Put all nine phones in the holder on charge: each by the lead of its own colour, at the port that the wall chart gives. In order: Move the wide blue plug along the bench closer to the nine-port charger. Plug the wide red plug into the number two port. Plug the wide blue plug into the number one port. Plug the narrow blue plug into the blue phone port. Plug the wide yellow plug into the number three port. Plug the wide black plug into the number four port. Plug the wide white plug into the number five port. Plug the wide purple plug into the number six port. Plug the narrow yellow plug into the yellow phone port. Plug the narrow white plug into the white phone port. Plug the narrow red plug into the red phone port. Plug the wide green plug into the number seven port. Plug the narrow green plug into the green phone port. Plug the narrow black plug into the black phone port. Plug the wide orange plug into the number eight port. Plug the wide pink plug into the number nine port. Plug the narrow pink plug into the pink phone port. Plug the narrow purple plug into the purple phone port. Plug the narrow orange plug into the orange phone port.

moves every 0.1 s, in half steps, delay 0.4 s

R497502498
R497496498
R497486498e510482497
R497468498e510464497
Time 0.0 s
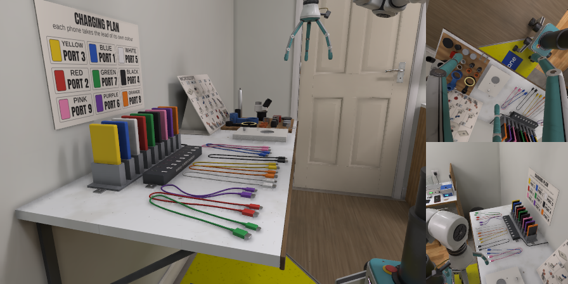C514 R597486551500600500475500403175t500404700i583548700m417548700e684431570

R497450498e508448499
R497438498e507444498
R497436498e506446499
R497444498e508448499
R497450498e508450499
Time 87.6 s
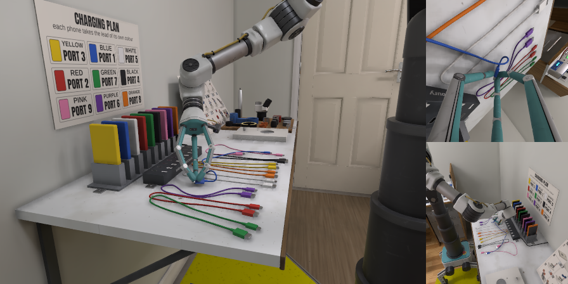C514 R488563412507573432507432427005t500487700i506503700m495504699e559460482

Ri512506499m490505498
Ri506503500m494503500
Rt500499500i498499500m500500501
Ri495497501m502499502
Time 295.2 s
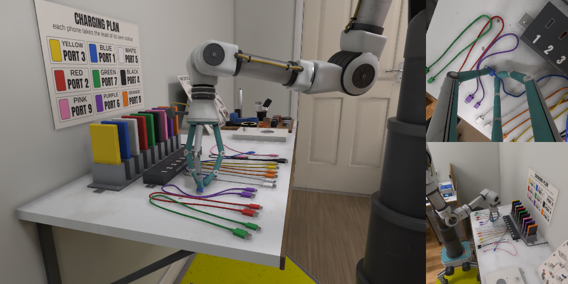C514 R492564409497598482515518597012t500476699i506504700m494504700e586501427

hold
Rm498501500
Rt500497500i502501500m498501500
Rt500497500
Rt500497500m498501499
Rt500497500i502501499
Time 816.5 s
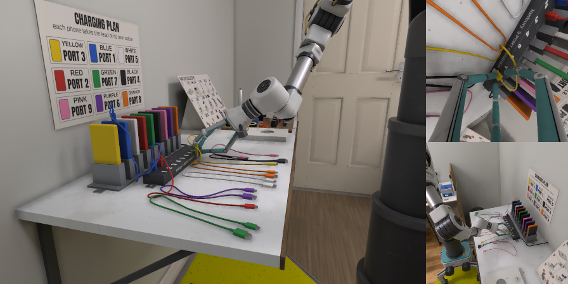C514 R487560467426563522440422518021t500495699i520514698m479508700e595458497

Rt500505497
Rt500504497
hold
Rt500503498i505500501m495503500
Rt500502500m491506501
Rt500502501m488508501
Rt500502502m489507501
Rm501500500
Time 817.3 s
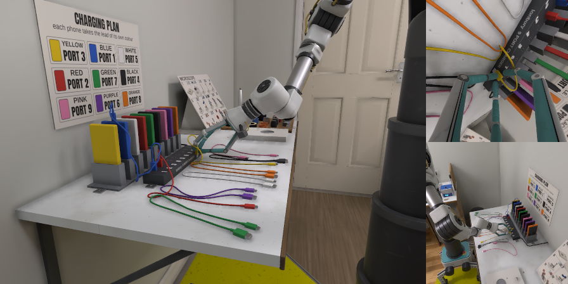C514 R487560467426563522440422518018t500497697i519513699m481506700e595458497

Rt500502501m506496500
Rt500502500m507495500
Rt500502499
Rt500502497m502499500
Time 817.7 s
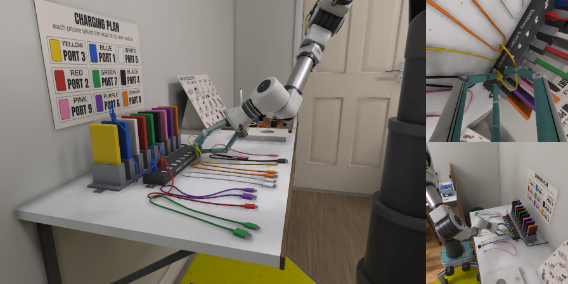C514 R487560467426563522440422518030t500496699i522513700m469514701e595458497

Rt500502496
Rt500503496
Rt500504498
Rt500504501
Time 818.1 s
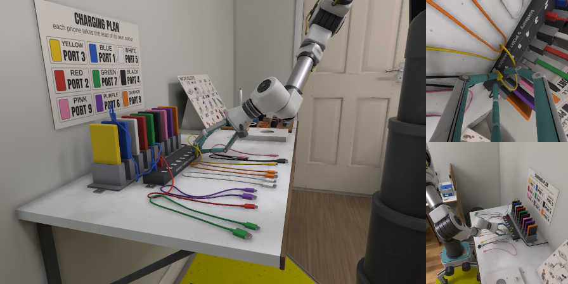C514 R487560467426563522440422518024t500496699i522513700m476509701e595458497

Rt500504503
R495498504500500497500t500506503
R488494506496500489500t500504503
R480490507490500477500t500502501
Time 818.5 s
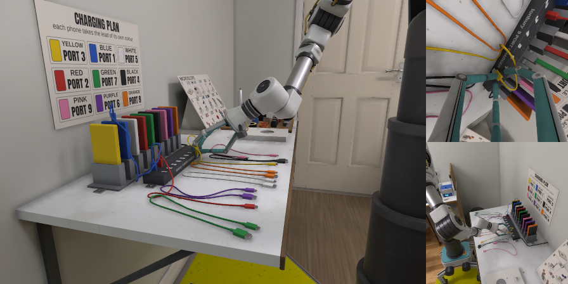C514 R487560467425563522440422518024t500496696i522513700m477509701e595458497

R473488510487500468500t500500499
R470488510486500465500t500499496
R470490510485500464500t500497497
R473492510485498464500t500501496e438448513
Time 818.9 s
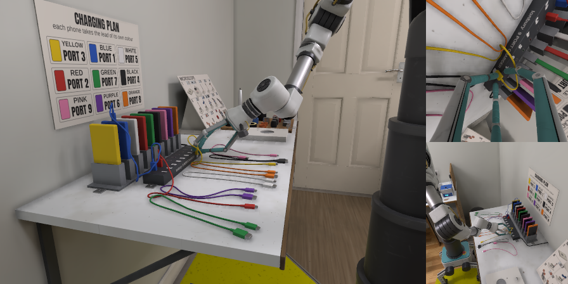C514 R488560467428566521437425519023t500497701i522513700m477509701e594456498

R474492511485498464500t500509495
R477494508486498465500t500518495
R482494507491500476500t500516497m500499499
Rm500497499
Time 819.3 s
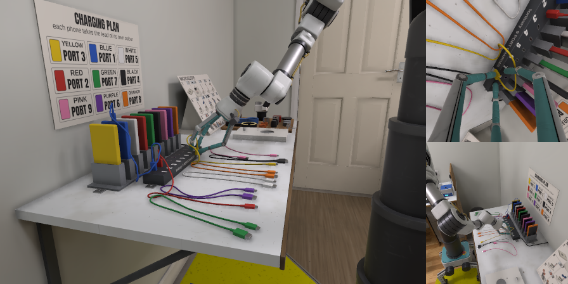C514 R485559468443581514423442526029t500489699i522513700m477509701e587448501

R486498505498500496500m499496499
Rm499495500
hold
Rm499496501
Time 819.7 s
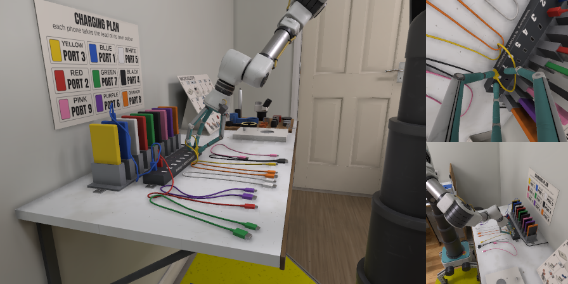C514 R485559468460591507413459529029t500488699i522513700m477510700e579442502

Rm499498502
Rt500501500i497499500m506502500
Ri495498500m509500499
Ri495497500m510500499
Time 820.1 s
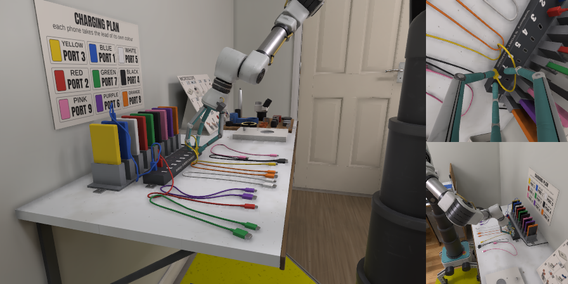C514 R485559468461592507413461529029t500487700i522513700m477508700e579441502

Rt500504498i496497500m507498499
Rt500505498i496497500m505497500
Rt500505498i495498500m505497500
Rt500504499i495498500m504497500
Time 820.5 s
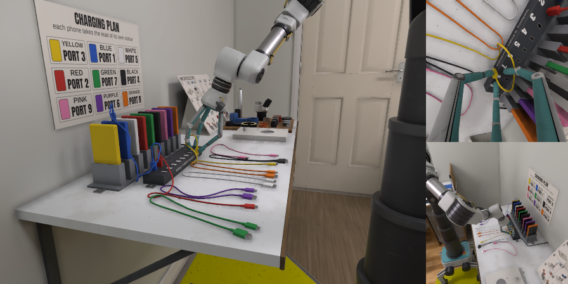C514 R484559468461592507413460529025t500482701i519511700m484508700e578441502

Rt500504499i495498500m505497500
Rt500504499i496497500m505497500
Rt500504499i496497500m505497500
Ri496497500m505496500
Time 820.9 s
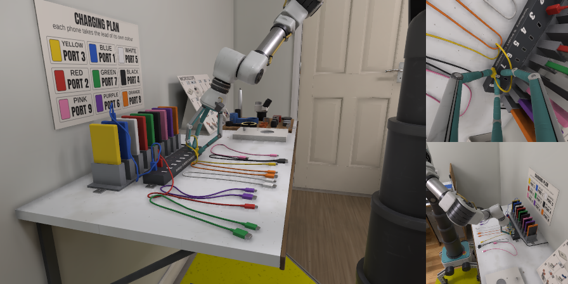C514 R483559469460592507413460529018t500480701i513508700m491506700e578441502

Rt500504499i495498500m505496500
Ri495498500m506496500
Ri494497500m505496499
Ri493497499
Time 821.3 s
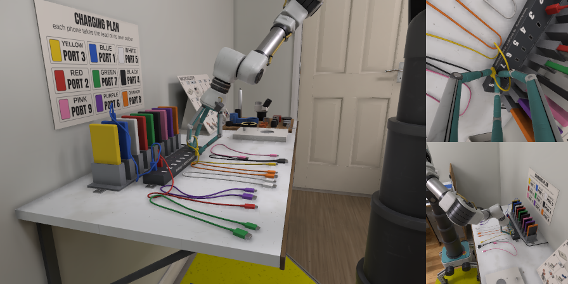C514 R483558469460591507413460529011t500479701i508504700m496504700e578441502

Ri496499499
Rt500512496i488494494m514492494
hold
Rm513492494
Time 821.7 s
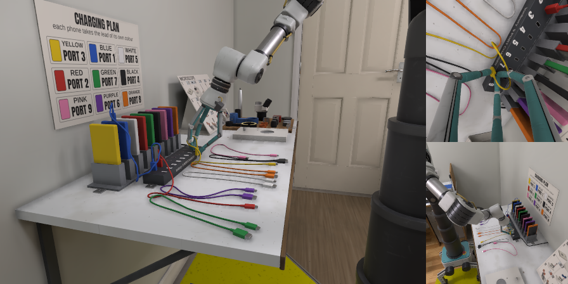C514 R483558469460591507413460529009t500478701i506502701m496502701e578441502

hold
hold
hold
hold
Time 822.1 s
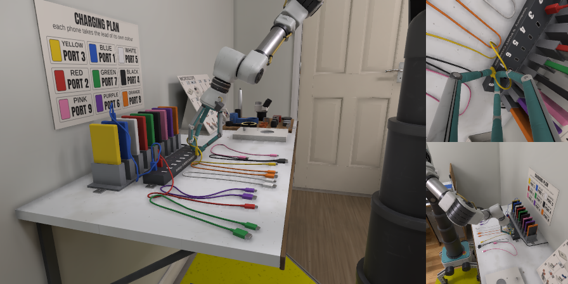C514 R483558469460591507413460529006t500480700i505499700m497502701e578441502

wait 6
R501504498
R504502498
R505502496
R507502498
R507502498
R510500497
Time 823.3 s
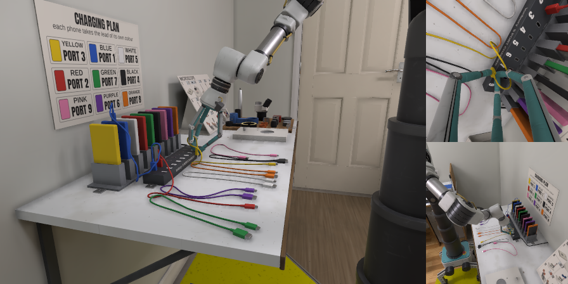C514 R483558469460591507413460529006t500480700i505499700m497502701e579441502

R510500497t500509498i487496495m513492494
R512498497t500509497i486495494m515491493
R512498497t500510497i485494494m516491492
R512496497t500511497i483494493m518490492
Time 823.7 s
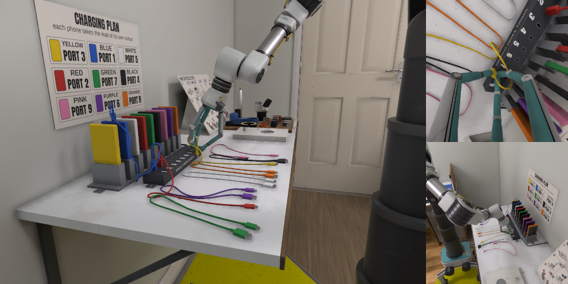C514 R484558468460591507413460529004t500483699i505500700m497502701e579441502

R512498497t500512496i482493492m519489491
R512498497t500513496i481492491m520488490
R510498497i479491490m521487489
Rt500515495i478490490m522487488
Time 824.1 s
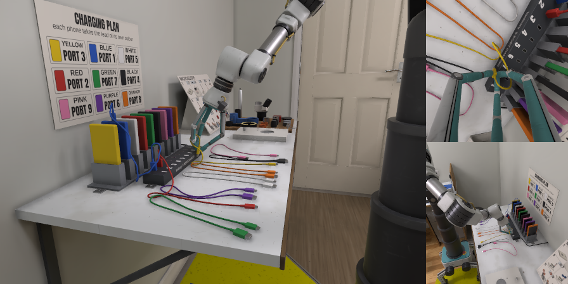C514 R486558468460591507413460529003t500484699i505500700m498502701e581441503

Ri477490489m524486487
Rt500517494i475489488m525486486
Rt500518494i474488488m526485486
R503498500500498500500t500519493i473488486m527484485
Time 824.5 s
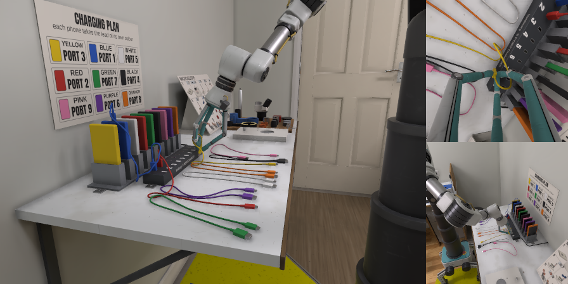C514 R487557467460591507413460529003t500484699i505499699m498501700e582441503

R506480495503490500500t500520493i471487486m529483484
R510460487506480499500i470486485m530483483
R506450479506468499500t500521492i469485484m531482482
R500452473507462498500t500522492i468485483m532481481e490462510
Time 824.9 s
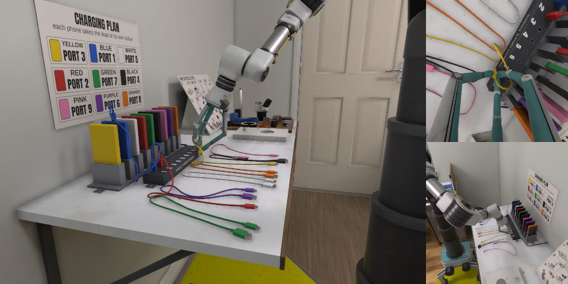C514 R487557467460591507413460529002t500485698i505499699m498501700e582441503

R490464467507458498500t500524491i466484482m533480480e475468504
R482476464510456497500i465483481m534480479e464476498
R478488463510456497500t500525490i464483480m535479478e453480492
R474492461510456497500t500526489i463482478m536479476e450484490
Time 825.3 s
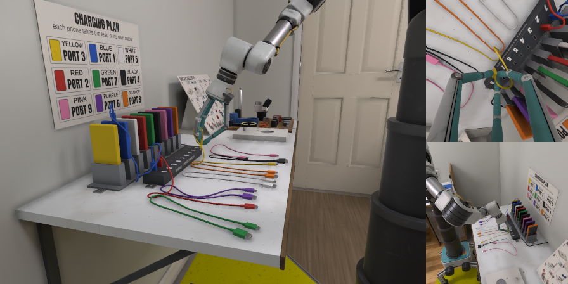C514 R488549464460591503410460513002t500485698i505499699m499501700e583436505

R473494462508456496500t500527489i462481478m538478476
R472494461508456496500t500528488i461481476m539477474
R472494461510456497500t500529488i459480475m540476473
R473494460510456497500t500530487i458479474
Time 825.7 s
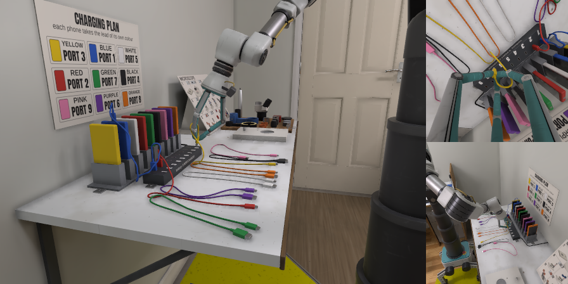C514 R483546457461592497409461484001t500486698i505499699m499501700e577432505

R473494460510456497500t500531487i457479473m542475471
R472496461508456496500t500532486i456478472m543474470
R472496461508456496500i455477471m544474469e433472473
R470498463510456497500t500533485i454477470m545473468e433472470
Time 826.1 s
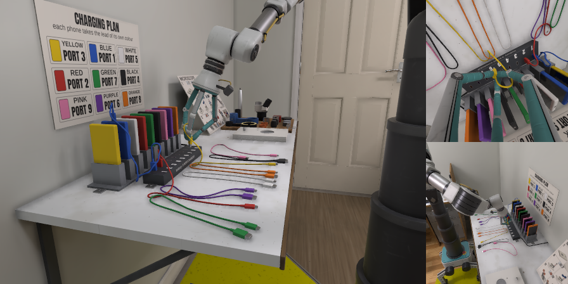C514 R479545450464593493415464462001t500486698i505499699m499502700e568429503

R469502464508456499500t500534484i453476468m545473466e441486468
R470508467508458499500t500535484i451476467m546472465e448498469
R472512471507464498500t500536483i450475466m547471464e448500466
R474516475507468498500i450475465e451502466
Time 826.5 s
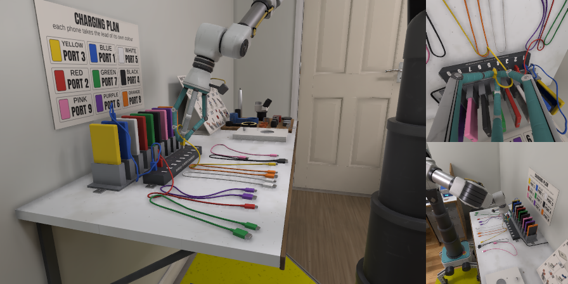C514 R474544443468594489428468439001t500486697i505499699m500502700e558425499

R474520478507470498500e452502464
R474524481506472499500e456508465
R476526482506474499500e461516466
R476524485506476499500e467518468
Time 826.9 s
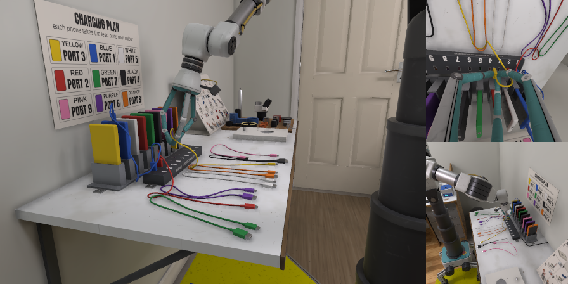C514 R468546438473595486445473421001t500487697i506499699m500502700e550424494

R486516489
R494508495
R500502500500498500500
hold
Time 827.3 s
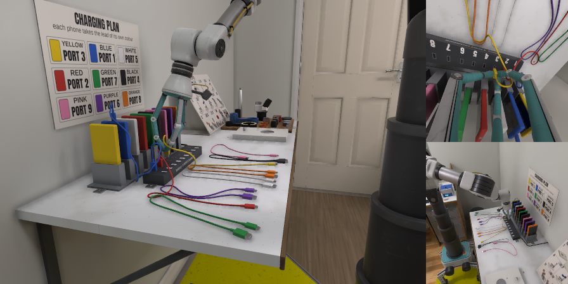C514 R464550435476596485457476413001t500487697i506499699m500502700e544427489

hold
hold
R505504504496506502500
R506508505491514506500
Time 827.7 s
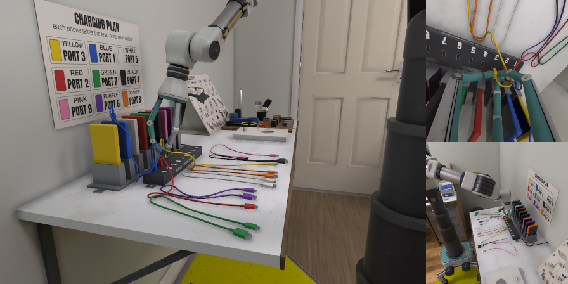C514 R463551434476596485460476412001t500487697i506499699m500502700e543427487

R510512507488520506500
R510514507487522508500
hold
R503506502495508504500
hold
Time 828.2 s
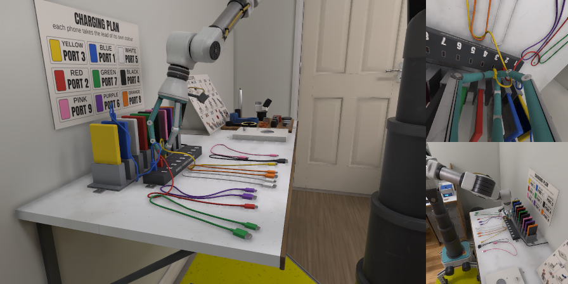C514 R463552434474595483455472415001t500487697i506499699m500502700e546429489

hold
hold
R504504501499502502500
R506508499499506502500
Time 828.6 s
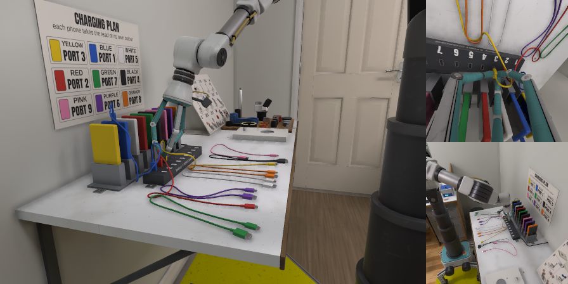C514 R463553435470594481450468420001t500487697i506499699m500502700e549432491

R506512499
R504512501
hold
hold
hold
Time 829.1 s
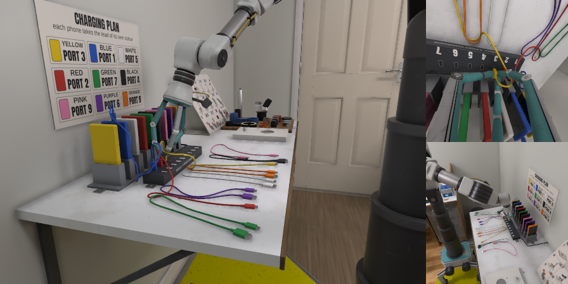C514 R463553435469593481448467421001t500487697i506499699m500502700e550433491

R503514502
R503518502
hold
hold
hold
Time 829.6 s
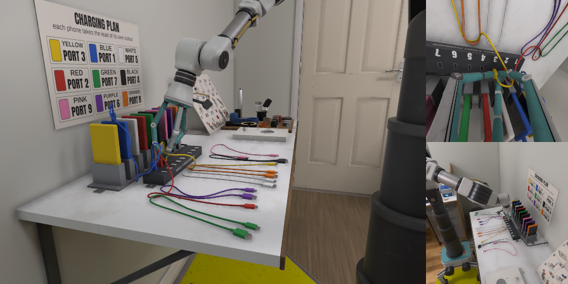C514 R463553435469593481448467421001t500488697i506500699m501503700e550434491

R503506502m545468464
R503500502
R503494502
R504488501
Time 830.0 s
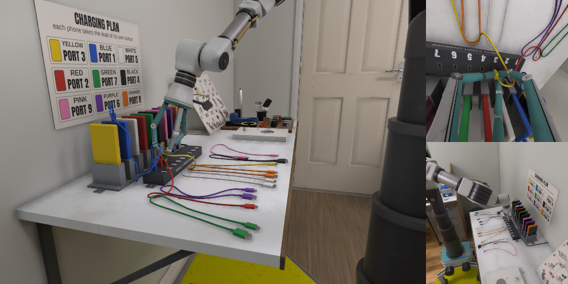C514 R463554435469593481448467421002t500489695i507501700m502505700e550434490

hold
Rm529463470
R502498501
hold
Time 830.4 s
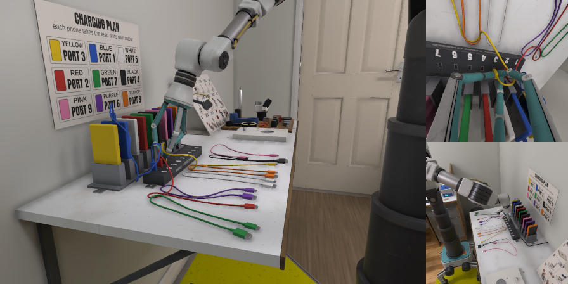C514 R463554435469593482448467421011t500488696i507499700m514509697e550433491

hold
R503504502496508499500
R505506504491516498500
R504508505488524499500
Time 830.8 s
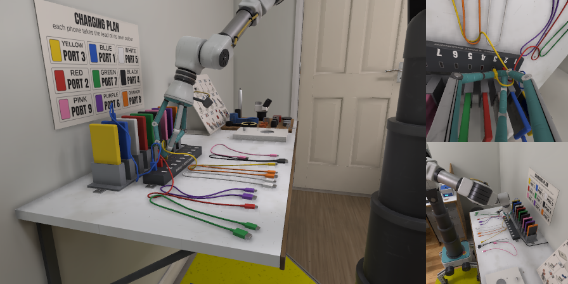C514 R463552435469593482448467421014t500488696i507499700m518510695e550433491

R504506505487524500500
R504506505
R503504502494508501500
hold
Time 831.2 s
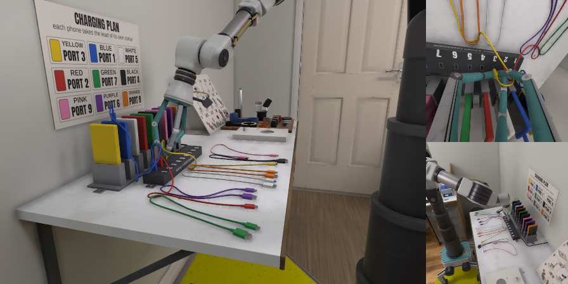C514 R463553435468593480442465427014t500488696i507499700m518511695e551434492

hold
hold
hold
hold
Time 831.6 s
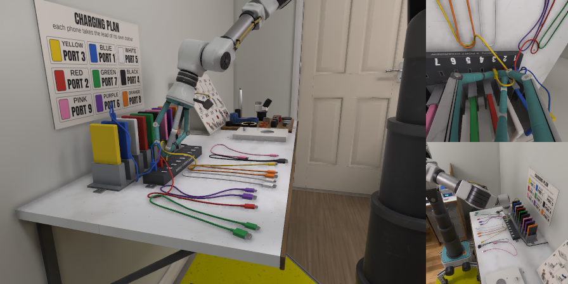C514 R463553435467592479437462433014t500488696i507499700m518511695e553436492

hold
R502502501
R500504500
R500506500
R503508500
R503510500
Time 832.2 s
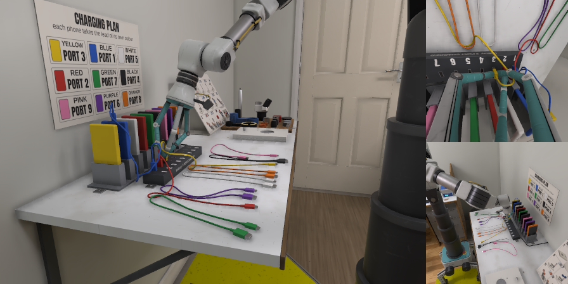C514 R463553435467592479437462433014t500488696i507499700m518511695e553436492

hold
hold
hold
hold
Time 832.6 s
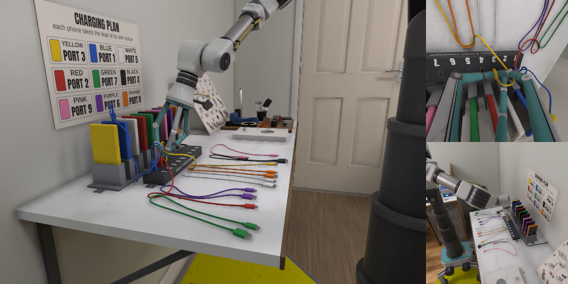C514 R463554435467592479437462433014t500488696i507499700m518511695e553436492

R503510500
R504510498
R504512498
R503514500
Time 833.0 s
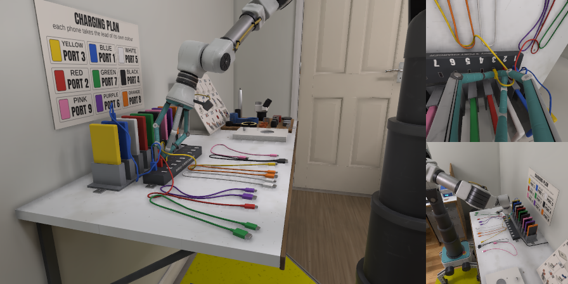C514 R463554435467592479437462433014t500488696i507499700m518511695e553437492

hold
hold
hold
R503514500
